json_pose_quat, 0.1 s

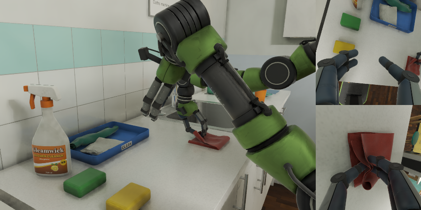R 653 -284 27, -57 -4 -82, -82 -7 57, 0, tips 0 -8 145, 12 6 147, -12 6 147. L 603 132 231, 46 -12 -88, 14 -97 21, 44, tips 0 31 145, 12 -30 147, -12 -30 147. Base. Camera 282 627 381, 52 -82 -24, -84 -54 1
{"right": {"position": [0.653, -0.284, 0.027], "rotation": [0.220, 0.701, -0.647, -0.204], "gripper": 0.000, "thumb": [0.000, -0.008, 0.145], "index": [0.012, 0.006, 0.147], "middle": [-0.012, 0.006, 0.147]}, "left": {"position": [0.603, 0.132, 0.231], "rotation": [0.085, 0.965, 0.091, 0.231], "gripper": 0.044, "thumb": [0.000, 0.031, 0.145], "index": [0.012, -0.030, 0.147], "middle": [-0.012, -0.030, 0.147]}, "base": [0.000, 0.000, 0.000]}

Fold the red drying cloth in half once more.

{"right": {"position": [0.658, -0.285, 0.031], "rotation": [0.190, 0.710, -0.655, -0.176], "gripper": 0.012, "thumb": [0.000, -0.020, 0.145], "index": [0.012, 0.018, 0.146], "middle": [-0.012, 0.019, 0.146]}, "left": {"position": [0.602, 0.132, 0.232], "gripper": 0.045, "middle": [-0.012, -0.030, 0.146]}}
